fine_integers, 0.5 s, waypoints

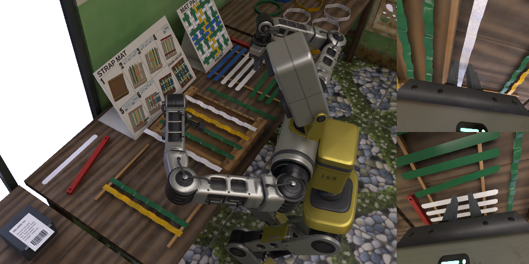R 274 -442 87, 0 0 -100, 26 97 0, 25. L 440 67 87, 0 1 -100, 26 97 1, 18. Base. Camera 83 900 1206, 21 -62 -76, -95 -32 0
27444,-44202,8729,-4080,-31147,-10,2458,43999,6738,8658,-4042,-31142,-108,1828,0,0,0

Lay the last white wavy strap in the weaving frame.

27440,-44205,8743,-4081,-31152,-20,2458,41506,-2393,8677,-4060,-31144,-55,1330,0,0,-3
